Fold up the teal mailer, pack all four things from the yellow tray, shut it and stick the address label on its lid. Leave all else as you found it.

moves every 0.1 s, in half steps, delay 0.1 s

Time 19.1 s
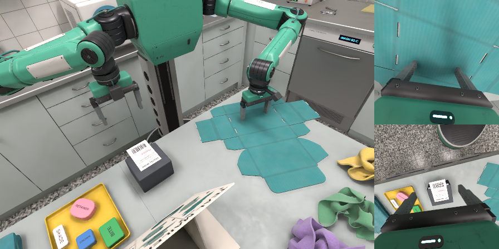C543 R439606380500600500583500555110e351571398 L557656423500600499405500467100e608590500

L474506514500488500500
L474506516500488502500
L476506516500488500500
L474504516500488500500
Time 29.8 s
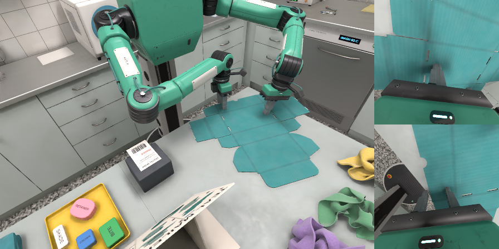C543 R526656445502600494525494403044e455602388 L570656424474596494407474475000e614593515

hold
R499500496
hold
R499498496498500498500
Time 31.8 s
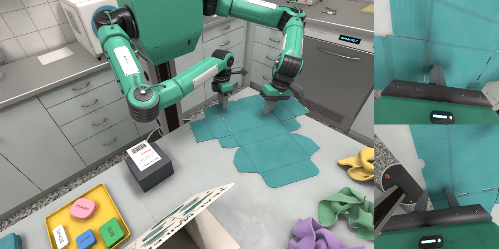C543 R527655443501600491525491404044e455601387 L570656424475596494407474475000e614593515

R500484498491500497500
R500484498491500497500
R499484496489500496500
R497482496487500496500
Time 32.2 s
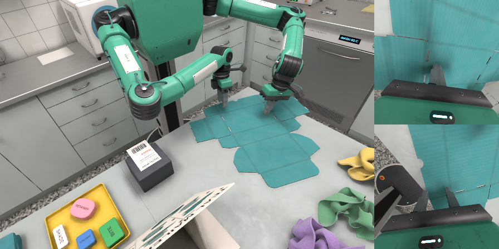C543 R527651442504599484525484404044e457598387 L570656424475596494407474475000e614593515

R499480494485500496500
R501478492488500498500
R501478492494500499500
R501480492
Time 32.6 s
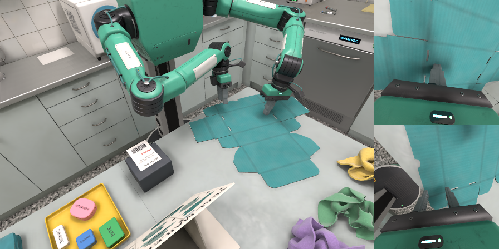C543 R527647441506597475524475406044e460594387 L570656424475596494407474475000e614593515

R499488494 L496514501
hold
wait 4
R500502498
hold
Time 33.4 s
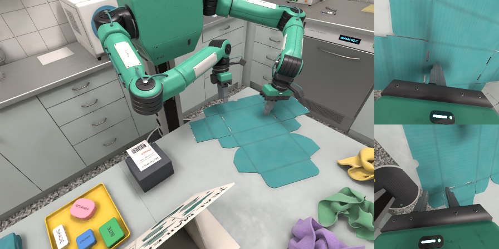C543 R527645440506597475524474406044e459593387 L570656424475597494407474475000e614593515

hold
hold
R492498501498500498505
R486498502496500499504
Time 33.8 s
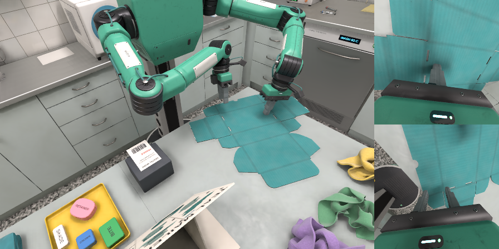C543 R527645440506597475524474406044e459593387 L570656424475597494407474475000e614593515

R482500503496500499500e497490496
R478504501496500499507e495484493
R474506500494500499500e493490493
R476508500493500497503e491498495
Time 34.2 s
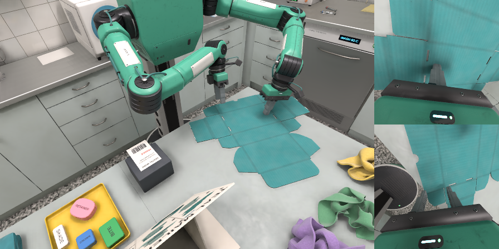C543 R523646440507596472524471408051e459591386 L570656424475597494407474475000e614593515

R476514502493500497500
R478518501494498499500
R484522501
R489522498498500498500
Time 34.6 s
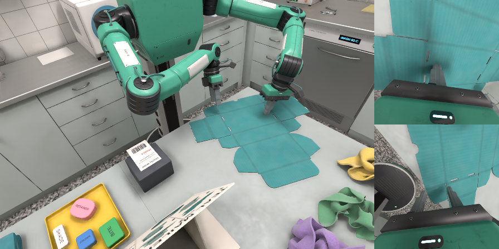C543 R519649441509594467525466409055e457591386 L570656424475597494407474475000e614593515

R491524497
R494524499500500500500
R496520499
R498514498
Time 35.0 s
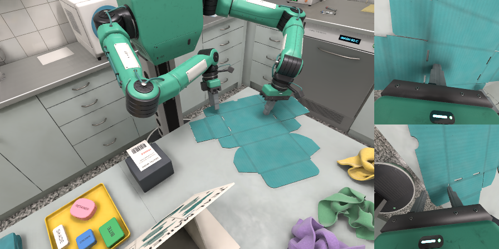C543 R517655440509594467524465409055e456594386 L570656424475597494407474475000e614593515

R501508496
R501502494
R501500494
R499498496
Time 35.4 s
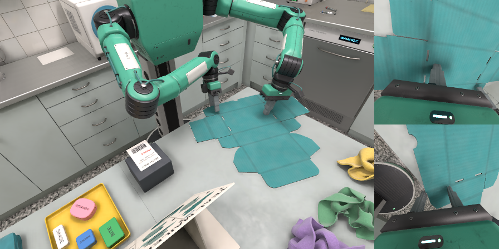C543 R518656439509594467524465409055e456595386 L570656424475597494407474475000e614593515

R500498498
hold
hold
R500496498
R500492498
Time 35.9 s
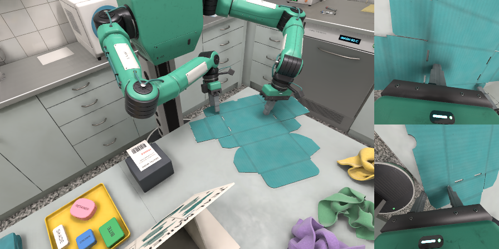C543 R518656439509594467524466409055e455595385 L570656424475597494407474475000e614593515

R500488498498500498500
R500486498496500499500
R499484496491500497500e512480500
R499482496487502496500e520468501
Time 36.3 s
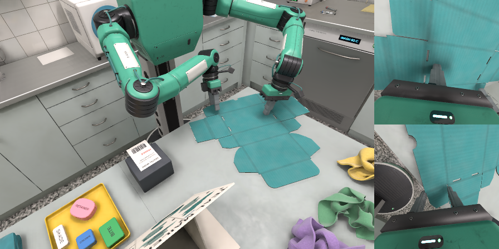C543 R518654439509593465524464410055e456594385 L570656424475597494407474475000e614593515

R499480496487502496500e525464502
R499480496487500496500e523462502
R501476492485500496500e521460503 L498514502500502500500
R502474489485500496500e521456503
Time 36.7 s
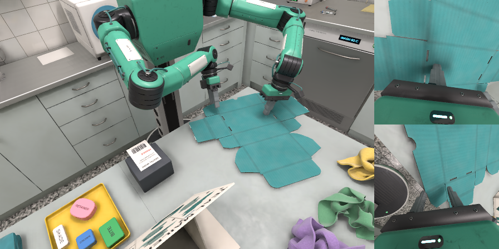C543 R518650438512589456523454414055e461586386 L570655424475596493407474475000e614593515

R502476489e512458500 L497514505
R504478487e501462496
R504484489e497474496
hold
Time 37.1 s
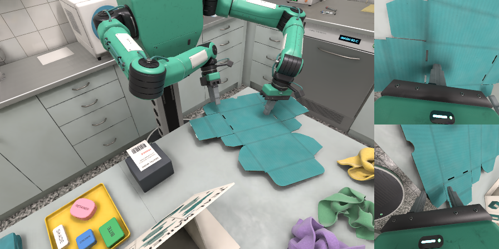C543 R518645436512587452523450416056e463578386 L570655424475596492407474476000e614593515

hold
L497516507
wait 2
R499500496
R499502492500498498500 L497518509
R498504490 L497520509
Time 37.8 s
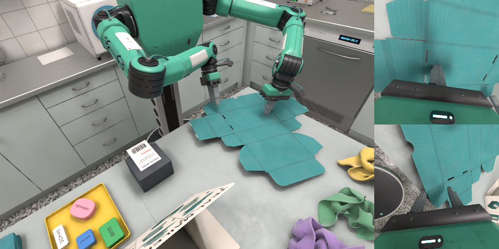C543 R518645436512587452523450416056e463577386 L570655423475596492407473476000e614593515

R499504492498498498500 L497522509
R499504494498498498500
R499504494500496498500 L497524509
R499502492
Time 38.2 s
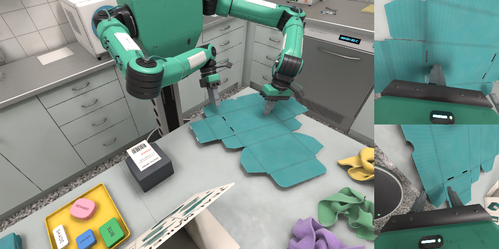C543 R518647434514586452524450417056e462577385 L570655423475596492407473476000e614593516

R498502490498498500500 L497526509
R498504490498498500500 L497528509
R499504492500498498500
hold
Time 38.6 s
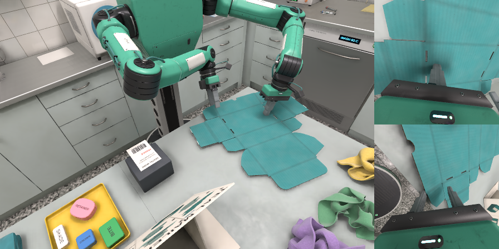C543 R517648433515586452526450418056e460577384 L570656423474596492407473476000e614593515

hold
L500526510
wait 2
R500494500487494496500 L500528510
R500490500476492492500 L498530511
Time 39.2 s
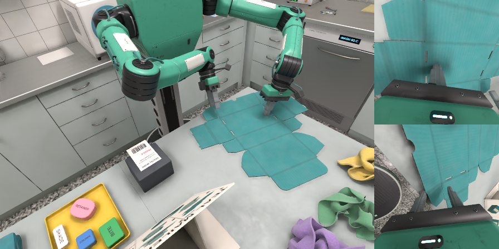C543 R517648432516586452526450418056e459577384 L570656423474596492407473476000e614593515

R500486502474494490500e542470520 L498532511
R502486502474498492500e553454526 L498534511
R502484500479500493500e547456527
R503484495485500494500e532462521
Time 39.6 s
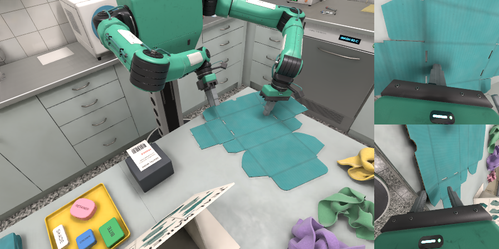C543 R517646433524575439526434429056e468571388 L570656423474596492407473476000e614594515

R507486493e516464512
R509488491498502498500e505470503
R510488486e498478500
R514488486
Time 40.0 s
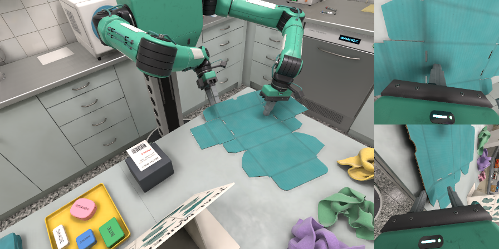C543 R518643432525570434525429434056e473564391 L570656423474596492407473476000e614594515

R518488485
R520490485
R522488484504500499500
R522490486506500501500
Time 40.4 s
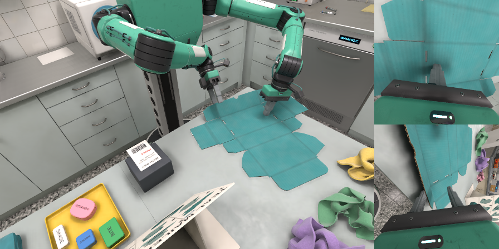C543 R521641429525570433525429434056e472561391 L570656423474596492407473476000e614593515

R517492489504500501500
hold
hold
hold
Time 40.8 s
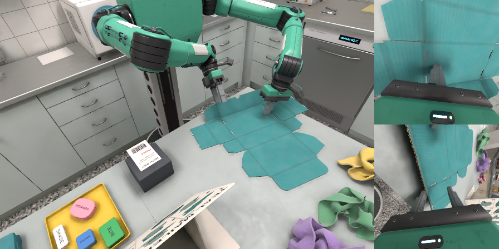C543 R523640428524573436526432432055e470559390 L570656423474596492407473476000e614593515

hold
R511498490502500500500
R518494483
R521492480504500499500
R519492479504500499500
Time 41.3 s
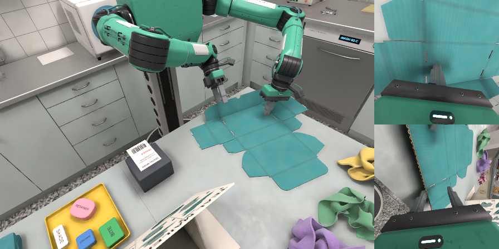C543 R525639426524574437526432431055e469559389 L570656423475596492407473476000e614593515

R519492477504500499500
R519494479504500501500
R517498479504500501500
R517502477504500501500
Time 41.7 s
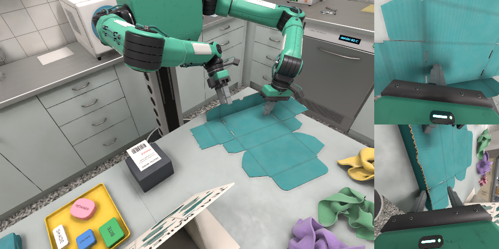C543 R528638422523576439527435429055e466557388 L570656423474596492407473476000e614593515

R515504477504500501500
R511504480504500499500
R509506482504500499500
R508506485504500501500
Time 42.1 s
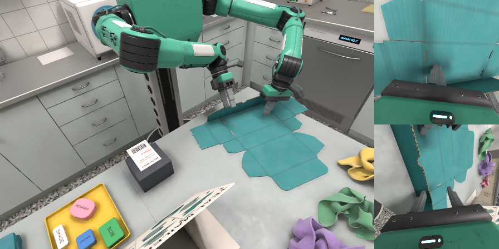C543 R531638418523578442528438427055e463557386 L570656423474596492407473476000e614593515

hold
R501502494
hold
hold
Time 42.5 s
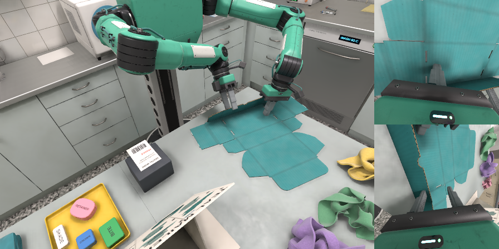C543 R532639416522579443528439426055e462557385 L570656423474596492407473476000e614593515

hold
R499498504502502500500
R494496511504502501500
R493496517509500503500
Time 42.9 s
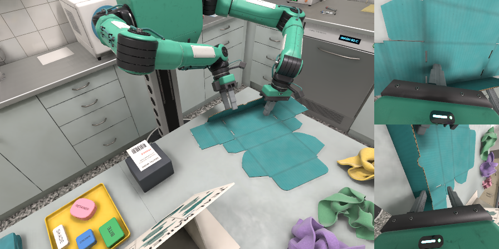C543 R532639416522580444528440425055e462557385 L570656423474596492407473476000e614593515

R491496520511500504500
R490496524513500506500
R490498526513500506500
R492498524513500504500
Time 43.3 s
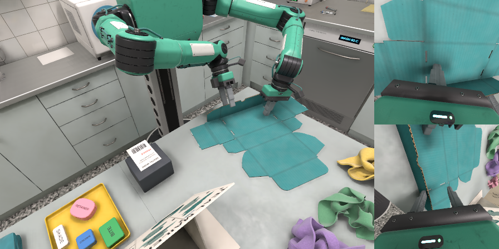C543 R530637421519584450530446421055e461558385 L570656423474596492407473476000e614593515

R493498519513500504500
R496498511
hold
hold
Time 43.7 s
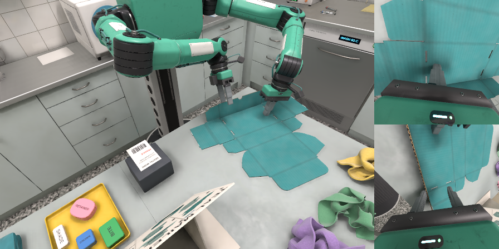C543 R528637425517589457531454417055e460558384 L570656423474596492407473476000e614593515

hold
hold
hold
R502500500
hold
R502500500
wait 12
R504500487
R508502474498498500500e491492497
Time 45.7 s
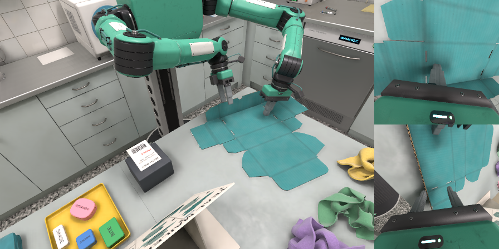C543 R529637425517589457531454417055e460558384 L570656423474596492407473476000e614593515

R509504466496498501500
R507508467496500499500
R507512467496500499500
R505514469496500499500
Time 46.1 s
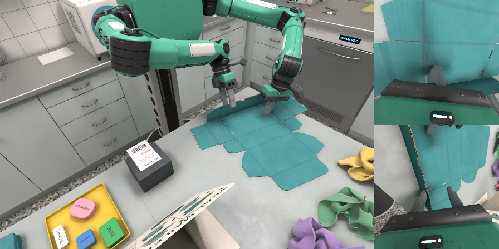C543 R530638419517588455532452418055e458557383 L570656423474596492407473476000e614594515

R505514471
R506516473
R506518475
R504518477
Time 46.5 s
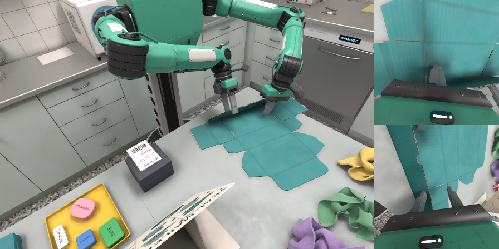C543 R532641412518587454531451419055e456559382 L570656423474596492407473476000e614594515

R503518481
R504516485
R504518487
R504518487
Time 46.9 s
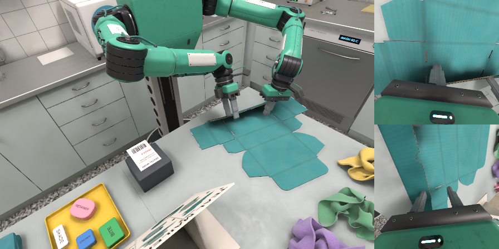C543 R532643409518587454532451419055e455561382 L570656423475596491407473476000e614594515

R504516489
hold
R503514491
hold
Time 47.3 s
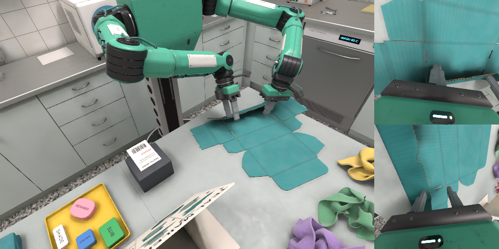C543 R533644409517587455532451418055e455561382 L570656423475596491407473476000e614594515

hold
hold
hold
hold
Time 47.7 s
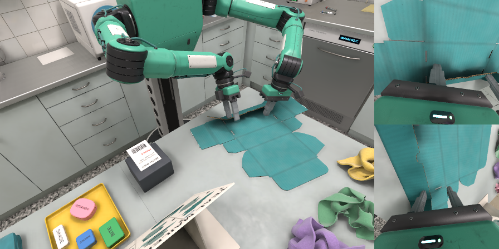C543 R533645409518587455532451419055e455562382 L570656423475596492407473476000e614594515

hold
hold
hold
R500500498
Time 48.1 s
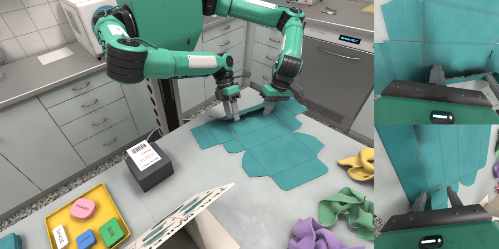C543 R533645408518587455532451419055e455562382 L570656423475596492407473476000e614594515

R497494505
R494486511
R493478519
R490476526500500500500
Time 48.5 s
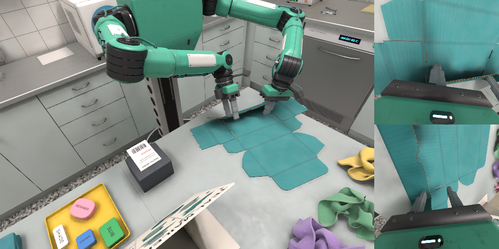C543 R532643410518587454531451419055e455561382 L570656423474596492407473476000e614594515

R489480530502500502500
R487484532504500501500
R487488534507500503500e505490503
R487494534509500503500
